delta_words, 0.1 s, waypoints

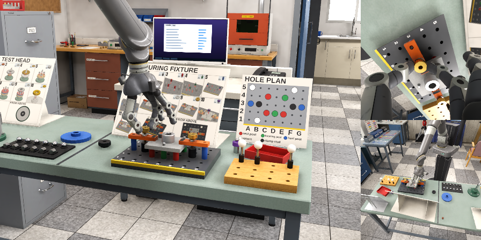R -111 351 1226, 8 99 7, 72 -10 68, 24, tips 0 -25 175, 30 95 176, 0 22 178, -30 95 176. Base. Camera 440, 0 26 97, 100 -1 0

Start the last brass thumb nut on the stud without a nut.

R down 1 away 1 cw 23 close 14t500514495i500500500m500479492r500500500 B500500500
